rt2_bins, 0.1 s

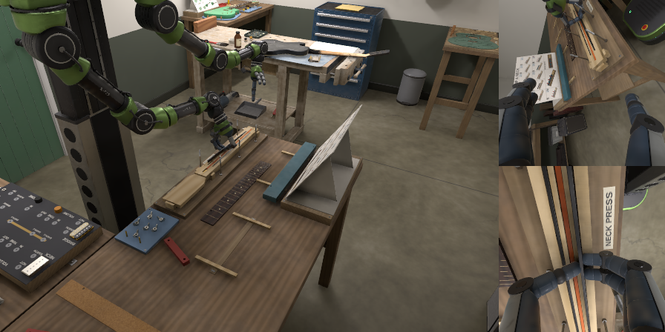R 300 317 911, -1 -2 -100, -100 1 1, 0, tips 0 -9 128, 12 8 130, -12 8 131. L 262 715 1049, 47 -71 -52, -47 30 -83, 126, tips 0 75 145, 12 -74 147, -12 -74 147. Base. Camera 1050 -846 1787, -38 73 -57, 88 48 2

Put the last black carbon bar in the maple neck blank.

0 128 128 128 128 128 128 247 128 127 128 128 130 128 128 130 128 128 128 128 128 128 128 0 128 128 128 128 128 128 128 128 128 128 128 128
